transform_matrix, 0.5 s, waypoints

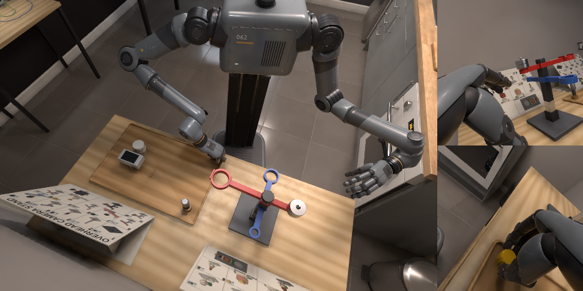R 351 -139 36, 0 0 -100, 29 96 0, 22, tips 17 27 123, 25 65 125, 6 66 125, -13 40 64. L 495 353 209, 15 -73 -67, -68 41 -61, 96, tips 17 13 122, 29 -106 123, 6 -107 125, -18 -107 121. Base. Camera 842 -93 976, -51 -3 -86, -8 100 1
right matrix: -0.956 0.292 -0.004 0.351 0.292 0.956 0.001 -0.139 0.004 0.000 -1.000 0.036; gripper: 0.022; thumb: 0.017 0.027 0.123; index: 0.025 0.065 0.125; middle: 0.006 0.066 0.125; ring: -0.013 0.040 0.064
left matrix: -0.718 -0.680 0.148 0.495 -0.543 0.414 -0.731 0.353 0.435 -0.605 -0.666 0.209; gripper: 0.096; thumb: 0.017 0.013 0.122; index: 0.029 -0.106 0.123; middle: 0.006 -0.107 0.125; ring: -0.018 -0.107 0.121
base: 0.000 0.000 0.000

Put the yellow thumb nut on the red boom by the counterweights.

right matrix: -0.956 0.293 -0.004 0.351 0.293 0.956 0.001 -0.139 0.004 0.000 -1.000 0.062; gripper: 0.006; thumb: 0.018 0.046 0.117; index: 0.024 0.056 0.122; middle: 0.006 0.056 0.121; ring: -0.013 0.040 0.058
left matrix: -0.718 -0.680 0.148 0.494 -0.543 0.414 -0.731 0.353 0.436 -0.605 -0.666 0.209
